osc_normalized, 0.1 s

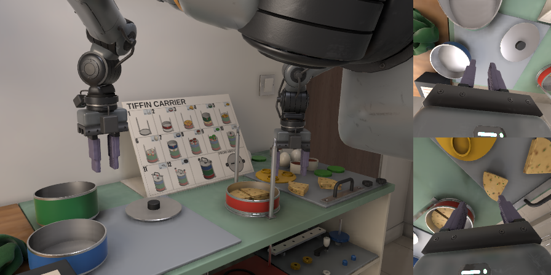R 515 -321 79, 0 0 -100, -58 -82 0, 71. L 601 200 171, 0 0 -100, 0 -100 0, 30. Base. Camera -148 489 414, 77 -59 -23, -60 -80 1

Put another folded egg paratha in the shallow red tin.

[0.004, -0.062, -0.007, -0.001, 0.002, 0.098, -0.51, 0.000, 0.000, 0.000, 0.000, 0.000, 0.000, 0.37, 0.000, 0.000, 0.000]
